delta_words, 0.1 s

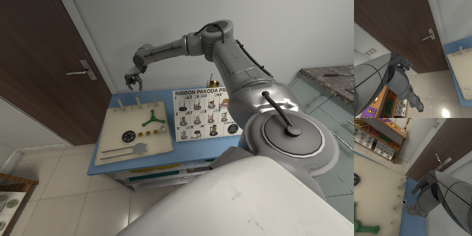R -258 456 615, 0 100 -1, -100 0 9, 23, tips 14 24 134, 17 78 136, 7 47 80, -11 43 71. L -559 176 175, 0 100 0, 57 0 -82, 104, tips 9 10 133, 25 -112 135, 7 -113 135, -11 -113 131. Base. Head -35 50. Camera 641, 0 77 63, 100 0 0

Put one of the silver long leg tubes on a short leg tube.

R left 62 down 5 near 9 cw 2 close 1t500500500i500500500m500500500r500500500 L left 1 tipaway 0 B500500500 E500500
